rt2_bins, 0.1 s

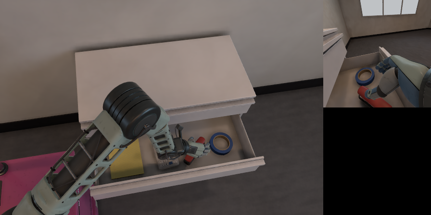R 890 229 561, 41 56 -72, 81 -59 1, 59, tips 12 4 105, 17 75 106, 3 75 106, -10 75 103, -23 77 91. Camera 573 -255 1706, 14 51 -85, 98 -19 5

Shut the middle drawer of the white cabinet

0 126 118 131 128 128 142 70 128 128 128 128 128 128 128 128 128 128 128 128 128 128 128
